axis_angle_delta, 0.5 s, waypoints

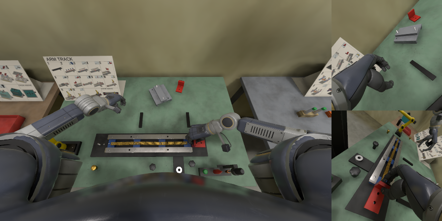R 254 -155 89, -9 -1 -100, 1 100 -1, 13, tips 16 32 124, 24 60 125, 6 59 125, -10 39 58, -22 42 51. L 441 267 132, 0 0 -100, -97 25 0, 37, tips 15 -21 125, 24 -72 125, 6 -73 125, -10 -40 66, -22 -39 59. Base. Head 0 62. Camera 97 0 747, 47 0 -88, 0 -100 0

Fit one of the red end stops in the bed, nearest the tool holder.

right position: 0.0 0.0 -1.0; rotation: 0.02 0.05 1.00 1.9; gripper: 0.0; thumb: 0.1 2.0 -0.7; index: -0.2 -0.9 -0.3; middle: 0.0 -0.9 -0.4; ring: 0.0 0.0 0.0; little: 0.0 0.0 0.0
left position: 0.0 0.0 0.0; gripper: 3.7; thumb: 0.0 0.0 -0.1; index: -0.1 0.0 0.0; middle: 0.0 0.0 0.0; ring: 0.0 0.0 0.0; little: 0.0 0.0 0.0
base: 0.0 0.0 0.0
head: 0.0 -0.1
